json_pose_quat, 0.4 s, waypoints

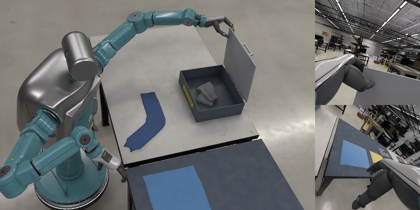R 466 -285 154, 0 0 -100, 100 -1 0, 93, tips 15 -7 124, 22 101 125, 4 101 125. L 685 587 320, 84 -36 -40, -49 -81 -30, 16, tips 15 -32 124, 21 -63 125, 4 -62 125. Base. Camera 835 -911 1379, -21 63 -75, 92 38 6
{"right": {"position": [0.466, -0.285, 0.154], "rotation": [0.002, 0.712, 0.702, -0.001], "gripper": 0.093, "thumb": [0.015, -0.007, 0.124], "index": [0.022, 0.101, 0.125], "middle": [0.004, 0.101, 0.125]}, "left": {"position": [0.685, 0.587, 0.320], "rotation": [0.019, 0.779, -0.305, 0.547], "gripper": 0.016, "thumb": [0.015, -0.032, 0.124], "index": [0.021, -0.063, 0.125], "middle": [0.004, -0.062, 0.125]}, "base": [0.000, 0.000, 0.000]}

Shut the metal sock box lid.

{"right": {"position": [0.466, -0.285, 0.153], "thumb": [0.015, -0.006, 0.124], "middle": [0.004, 0.100, 0.125]}, "left": {"position": [0.656, 0.564, 0.315], "rotation": [0.002, 0.765, -0.381, 0.520], "gripper": 0.017, "index": [0.021, -0.063, 0.126]}}
